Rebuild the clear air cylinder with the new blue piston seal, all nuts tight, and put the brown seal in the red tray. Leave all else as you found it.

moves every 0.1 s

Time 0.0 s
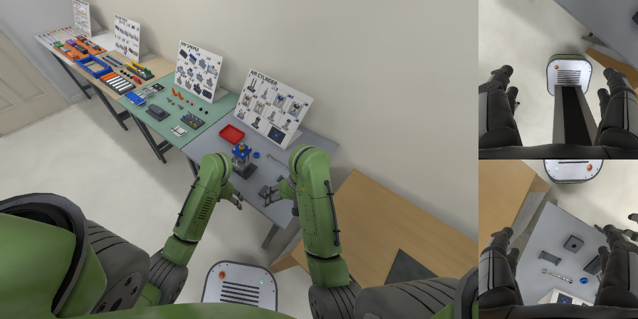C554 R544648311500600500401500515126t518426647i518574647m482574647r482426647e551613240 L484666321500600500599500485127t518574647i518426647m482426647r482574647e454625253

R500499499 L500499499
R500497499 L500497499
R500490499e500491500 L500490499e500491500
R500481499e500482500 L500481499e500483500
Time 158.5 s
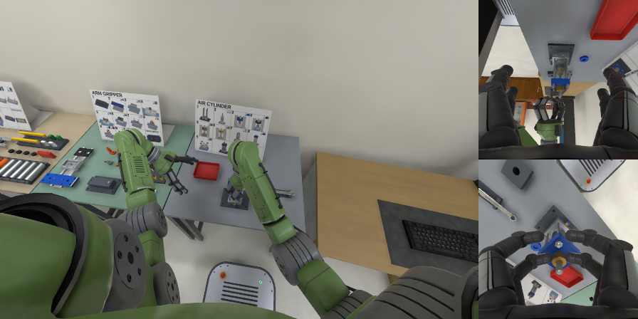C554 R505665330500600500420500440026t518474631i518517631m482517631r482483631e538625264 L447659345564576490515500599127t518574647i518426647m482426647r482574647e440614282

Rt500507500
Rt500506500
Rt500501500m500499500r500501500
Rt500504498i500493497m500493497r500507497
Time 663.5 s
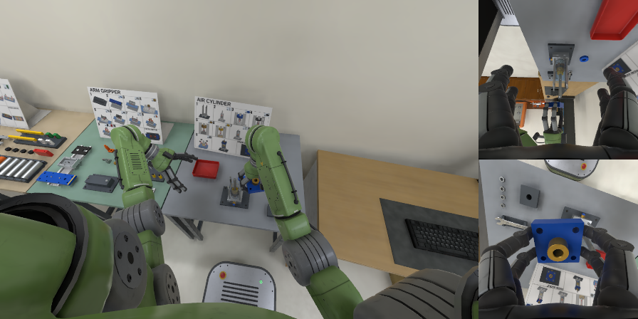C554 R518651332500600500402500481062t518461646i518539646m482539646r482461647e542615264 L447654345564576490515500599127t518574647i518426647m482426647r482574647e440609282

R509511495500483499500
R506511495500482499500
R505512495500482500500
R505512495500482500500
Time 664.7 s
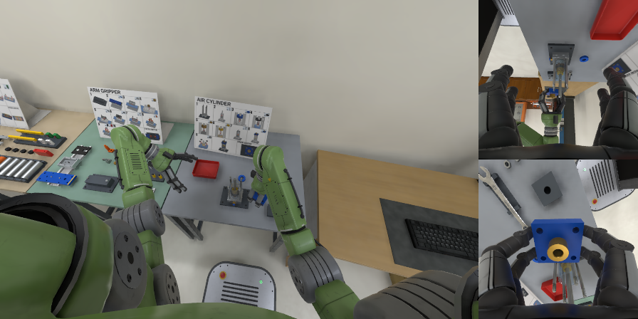C554 R524668327501600500444500417062t518461646i518539646m482539646r482461647e546622256 L447654345564576490515500599127t518574647i518426647m482426647r482574647e440609282

R504517497500483500500
R503520497500483500500
R502524498500483500500
R501526499501484500500
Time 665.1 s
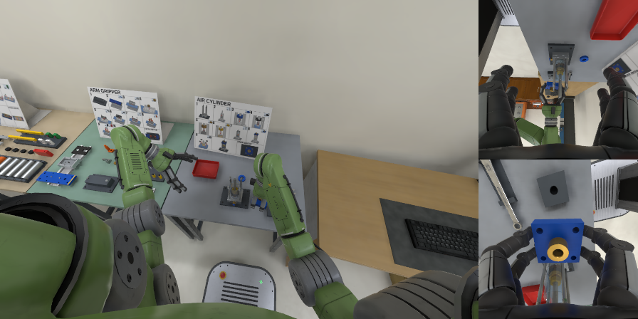C554 R525678327501600499466500406062t518461646i518539646m482539646r482461647e546625254 L447654345564576490515500599127t518574647i518426647m482426647r482574647e440609282

R501526499501485501500
R500526498501487501500
R500527499500490500500
R500527499500493500500
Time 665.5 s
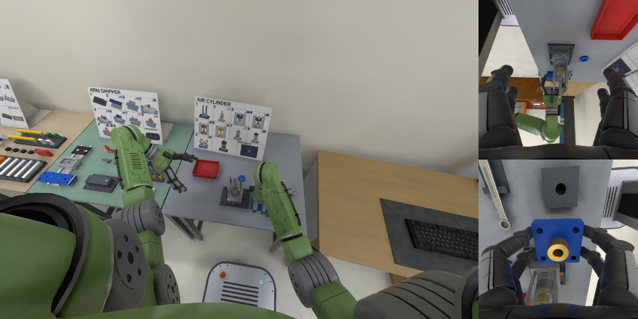C554 R525689327501600499483499401062t518461646i518539646m482539646r482461647e546629253 L447654345564576490515500599127t518574647i518426647m482426647r482574647e440609282

R501523499
R501520498501499500500
R500513499
R500507499
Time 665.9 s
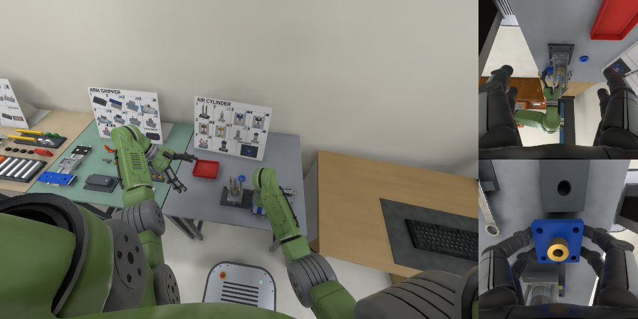C554 R525697327501600500485500401062t518461646i518539646m482539646r482461647e546631253 L447654345564576490515500599127t518574647i518426647m482426647r482574647e440609282

R501502499
hold
R501499499
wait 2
R500501499
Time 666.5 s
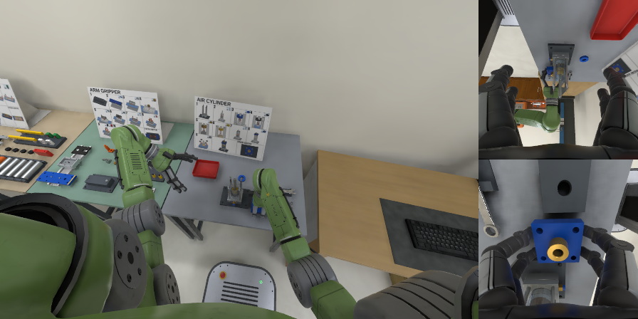C554 R525698327501600500485500401062t518461646i518539646m482539646r482461647e547632253 L447654345564576490515500599127t518574647i518426647m482426647r482574647e440609282

R500503499
hold
hold
hold
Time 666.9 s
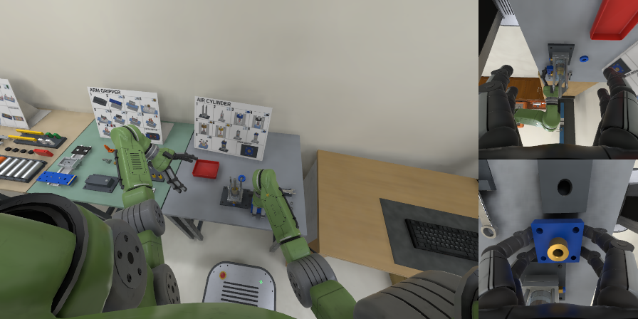C554 R524699327501600500485500401062t518461646i518539646m482539646r482461647e546632253 L447654345564576490515500599127t518574647i518426647m482426647r482574647e440609282

hold
R501499499
R501500499
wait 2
R500499499
hold
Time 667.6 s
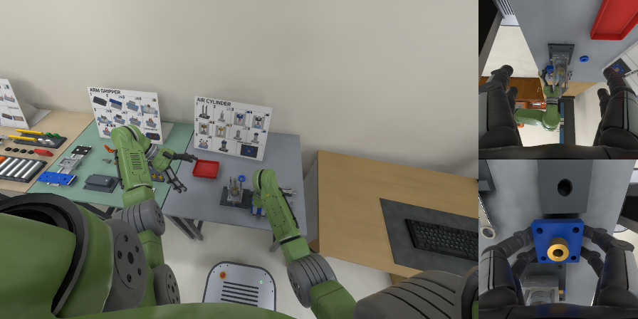C554 R525699327501600500485500401062t518461646i518539646m482539646r482461647e547632253 L447654345564576490515500599127t518574647i518426647m482426647r482574647e440609282

hold
hold
R501500498
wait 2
R501501499t500508499i500488498m500487498r500513498
Rt500501500i500500501m500500501r500501500
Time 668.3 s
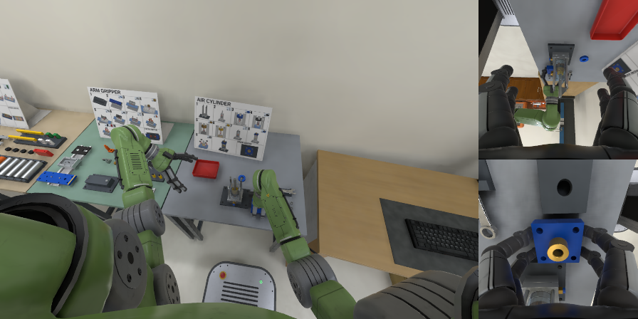C554 R525699327500600500485500401063t518460646i518539646m482539646r482460646e547632253 L447654345564576490515500599127t518574647i518426647m482426647r482574647e440609282

Rt500499500i500501500m500501500r500499500
Rt500498500i500501500m500501500r500499500
Rt500498500i500501500m500501500r500498500
Rt500497500i500502500m500502500r500498500
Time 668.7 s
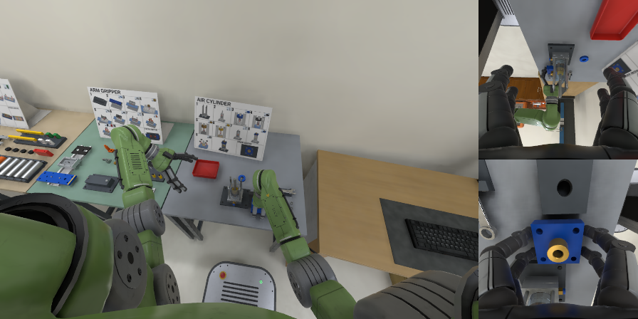C554 R525700327501600500485500401068t518458646i518542647m482541647r482458647e547632253 L447654345564576490515500599127t518574647i518426647m482426647r482574647e440609282

Rt500492500i500509500m500509500r500491500
Rr500492500
hold
R500499499
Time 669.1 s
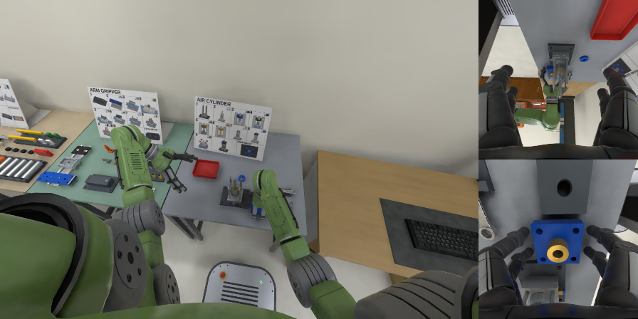C554 R525700327501600500485500401083t518450646i518550647m482550647r482450647e547632253 L447654345564576490515500599127t518574647i518426647m482426647r482574647e440609282

hold
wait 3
R501496499
R501492499
R500485499
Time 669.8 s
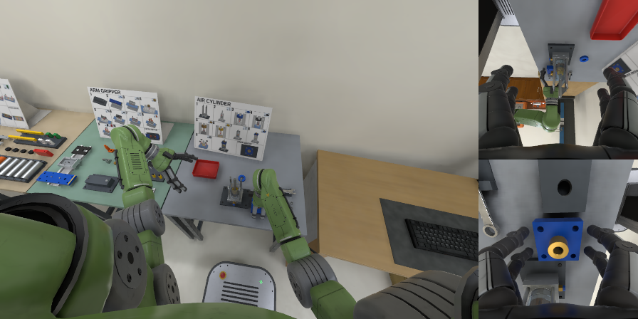C554 R525698327500600500485500401084t518450646i518550647m482550646r482450647e547632253 L447654345564576490515500599127t518574647i518426647m482426647r482574647e440609282

R500478499
R499471500500502500500
R498468501500505500500
R497466501500509500500
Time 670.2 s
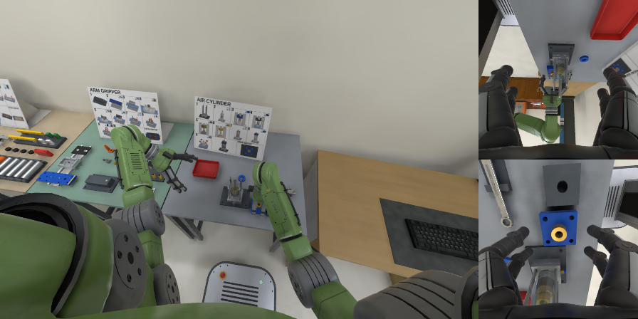C554 R524686328500600501480501402084t518450646i518550647m482550646r482450647e546629253 L447654345564576490515500599127t518574647i518426647m482426647r482574647e440609282

R496466502499512500500
R495466504499514500500
R494466504499515500500
R494467504500515500500
